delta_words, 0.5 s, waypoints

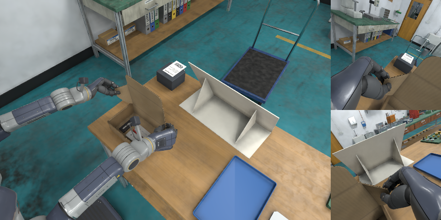R -1 691 456, 2 58 82, 100 -4 0, 0, tips 15 40 123, 20 53 125, 4 55 125, -12 54 122, -28 52 109. L -213 689 644, 81 58 11, 11 4 -99, 0, tips 15 -40 123, 21 -53 125, 4 -55 125, -13 -52 121, -28 -51 109. Base. Camera 1708, 0 79 61, 100 0 0

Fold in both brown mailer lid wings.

R left 6 away 1 cw 1t502511496i500494498m500496498r500498499l500500500 L right 1 down 1 near 7 ccw 2t500490496i499507497m500504498r501500500l500500500 B501500500
